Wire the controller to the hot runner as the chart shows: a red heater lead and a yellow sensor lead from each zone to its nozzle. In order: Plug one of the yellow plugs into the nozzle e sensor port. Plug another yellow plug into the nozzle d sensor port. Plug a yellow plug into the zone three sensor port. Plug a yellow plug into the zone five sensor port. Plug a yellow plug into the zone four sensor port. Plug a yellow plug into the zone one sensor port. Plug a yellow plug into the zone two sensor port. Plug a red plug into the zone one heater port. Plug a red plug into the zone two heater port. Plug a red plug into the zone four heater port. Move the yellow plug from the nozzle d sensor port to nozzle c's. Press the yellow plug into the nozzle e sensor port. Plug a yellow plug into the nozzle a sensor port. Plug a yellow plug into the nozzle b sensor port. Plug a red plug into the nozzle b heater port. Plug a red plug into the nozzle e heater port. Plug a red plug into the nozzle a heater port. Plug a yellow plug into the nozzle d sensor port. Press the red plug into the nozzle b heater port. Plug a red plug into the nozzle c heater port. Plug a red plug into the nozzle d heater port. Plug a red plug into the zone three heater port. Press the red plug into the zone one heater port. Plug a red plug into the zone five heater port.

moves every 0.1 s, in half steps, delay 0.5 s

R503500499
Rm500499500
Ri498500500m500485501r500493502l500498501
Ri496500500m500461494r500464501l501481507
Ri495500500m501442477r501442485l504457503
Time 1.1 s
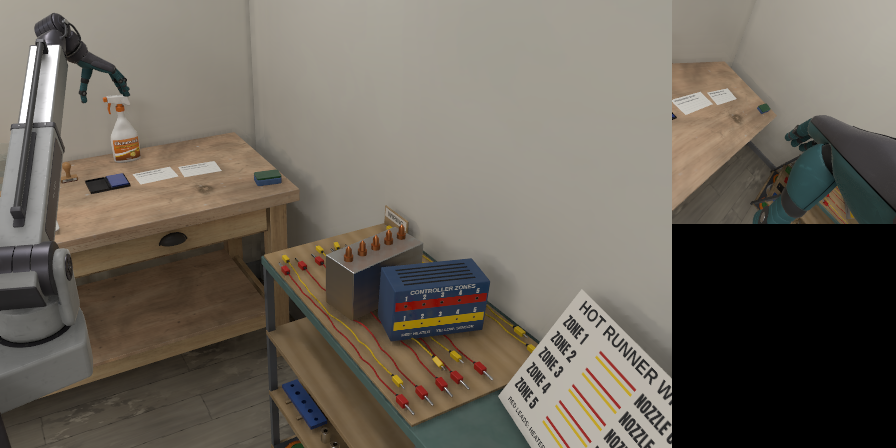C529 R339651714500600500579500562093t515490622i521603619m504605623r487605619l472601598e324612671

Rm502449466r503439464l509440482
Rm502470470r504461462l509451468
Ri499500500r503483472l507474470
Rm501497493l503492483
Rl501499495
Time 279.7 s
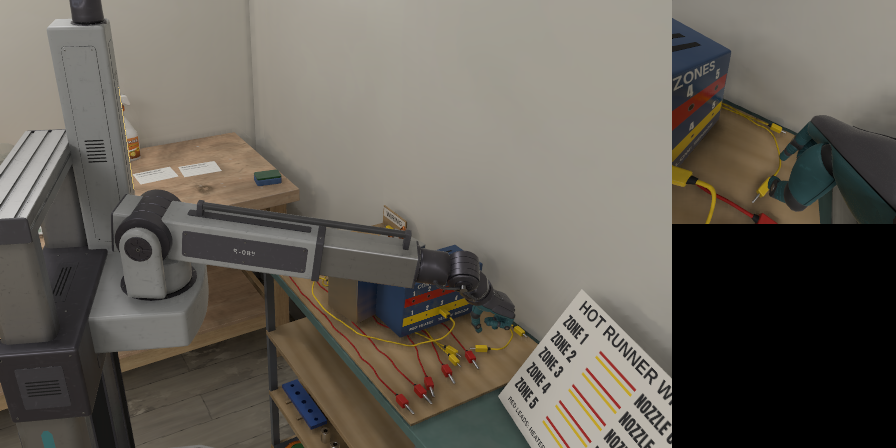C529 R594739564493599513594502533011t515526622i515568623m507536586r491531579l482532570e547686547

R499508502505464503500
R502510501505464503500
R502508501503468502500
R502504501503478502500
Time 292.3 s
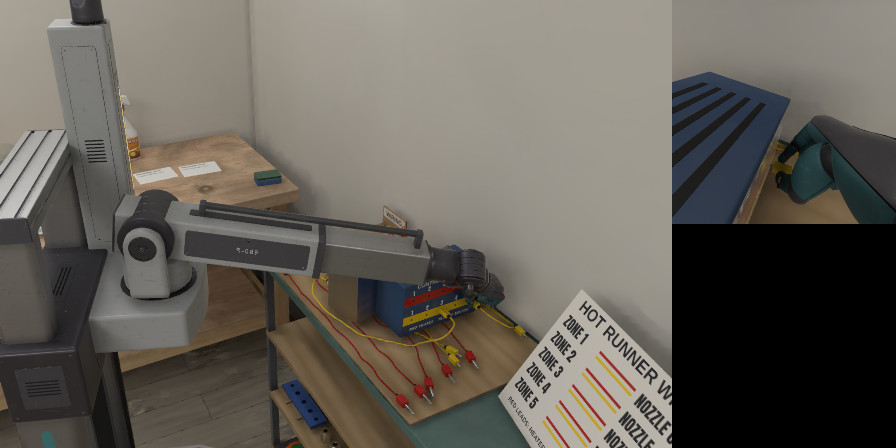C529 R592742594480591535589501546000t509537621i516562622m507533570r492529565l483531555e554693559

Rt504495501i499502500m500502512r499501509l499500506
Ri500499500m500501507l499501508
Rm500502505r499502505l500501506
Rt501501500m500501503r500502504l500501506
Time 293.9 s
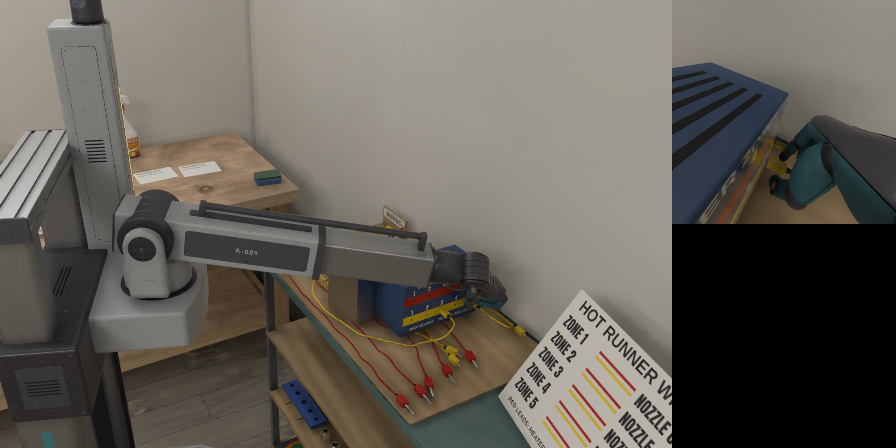C529 R593743592480593532586500552008t515529622i515567623m507536587r491532578l482532570e556694558

Rt500504500
Rt500504500
Rt500504500i500501500
Rt500504500i500501500
Rt500504500
Rt500504500i500502500
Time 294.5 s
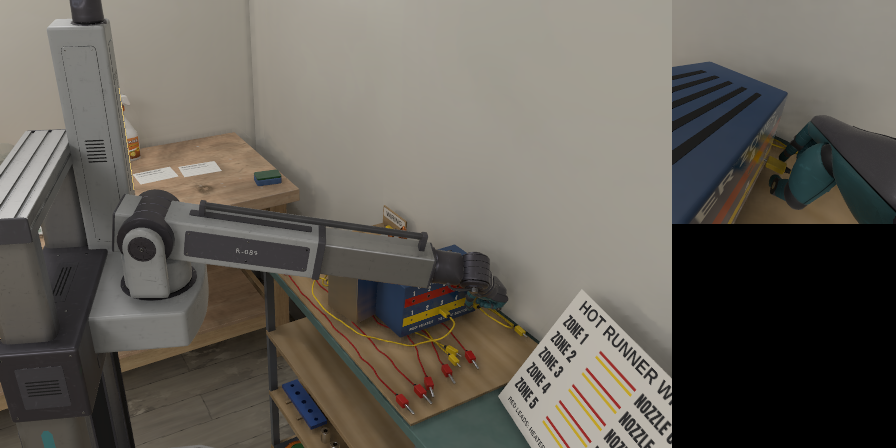C529 R593743591480593532586501552006t515530622i515565623m507536587r491532578l482532570e556694558

Rt500499500
Rt502514494i502490498m500500498r500499498l501500499
Rt504530484i504473490m500498496r500499496l501499496
Rt507539474i507462481m500498496l502499496
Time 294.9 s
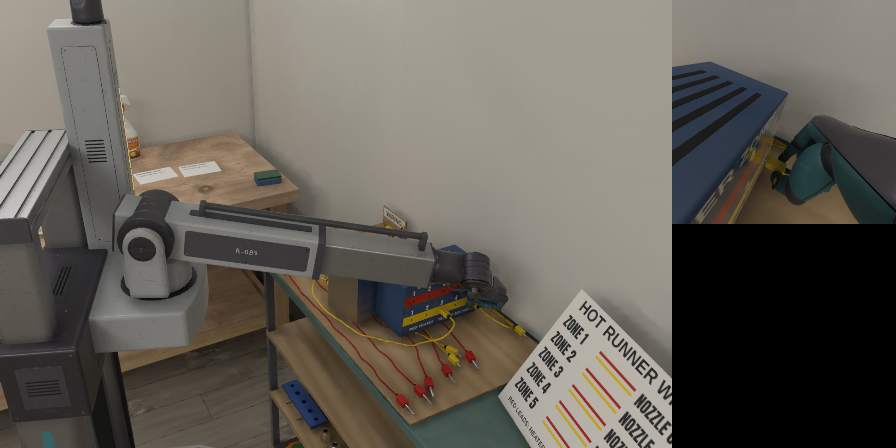C529 R593743591480593532586501552000t515535622i516562622m507536587r491532578l482532570e556694558

Ri506462480m500498496r500499496l502499496
Rt506536476m500498496r500499496l502500496
Rm500498496r500499496l501499496
Rm500498496r500499496l501499496
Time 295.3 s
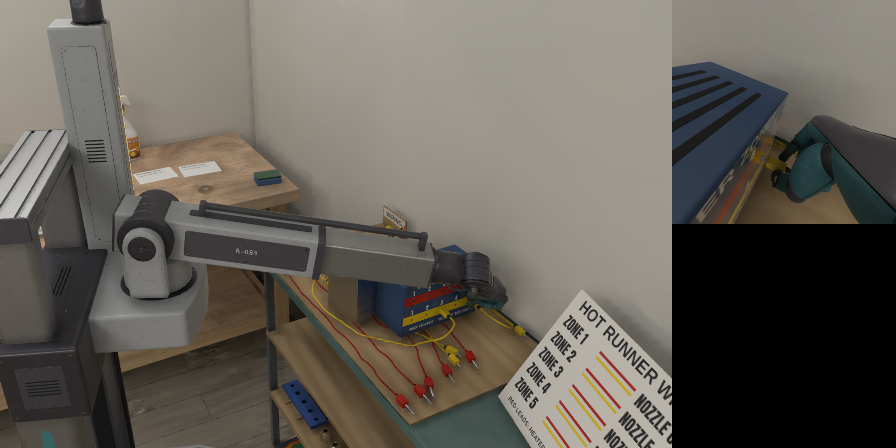C529 R593743591480593532586501552000t515536622i516564622m507536587r491532578l482532570e556694558

Rm500498496r500499496l500499496
hold
R501500503m500499496r500499496l500500498
R499500504m500499496r500499496l500501498
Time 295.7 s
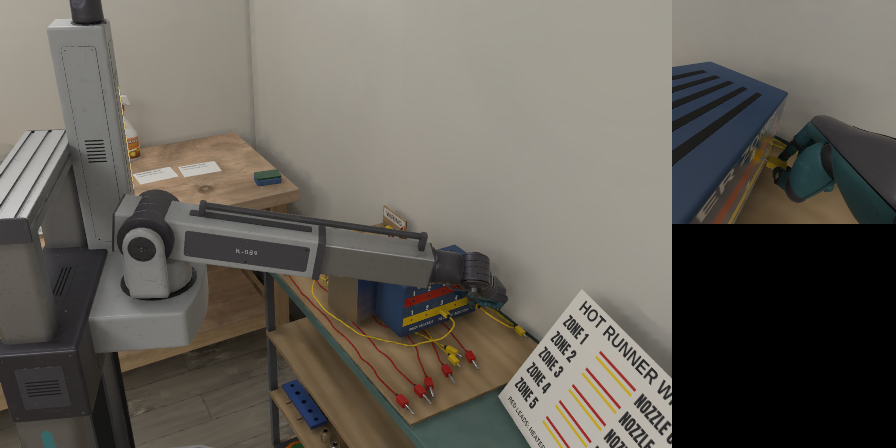C529 R593743591480593532586501551000t515540620i517561622m507535583r492530574l483531564e556694558

R499500504
R498500506m501499496r500500497
R497500508
R497500508m500499496r500501497
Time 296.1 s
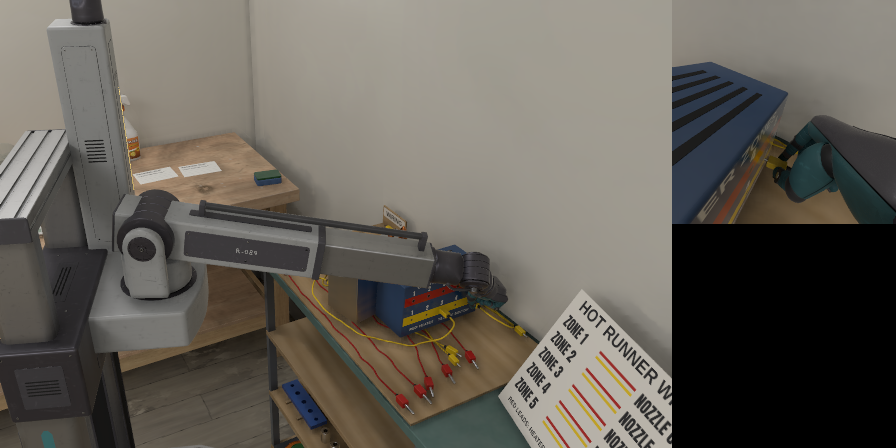C529 R593743591480593532586501552000t515540620i516561622m506534581r492529569l483530559e556694558

R496500509m500499496
R495500511
R495500511t510535477m500499496
R494500513
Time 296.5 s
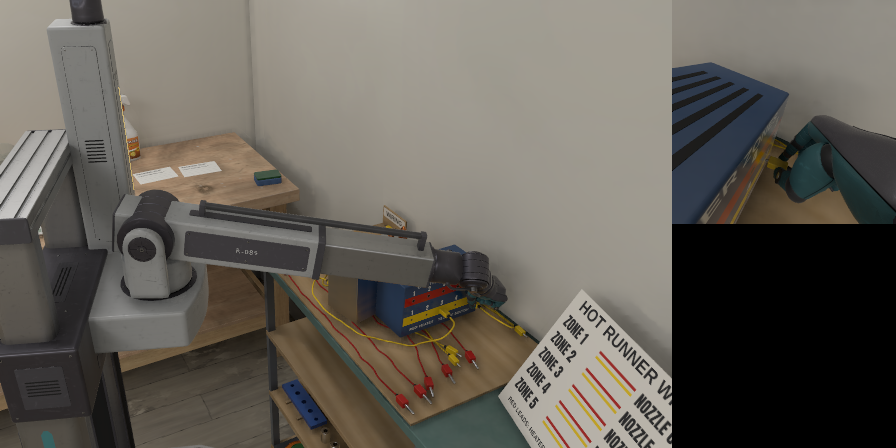C529 R593743592481593532586500551000t514540620i516561622m507533577r492528566l483531557e556693558

R493502514
R493502514
hold
R499500502500500500500
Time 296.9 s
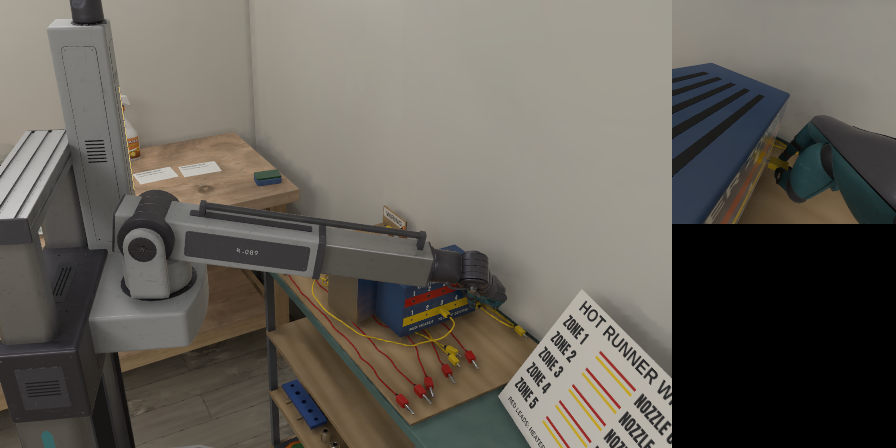C529 R593743592481593532586500551000t512541620i516561622m507533573r492529564l483531557e556693559

hold
hold
hold
hold
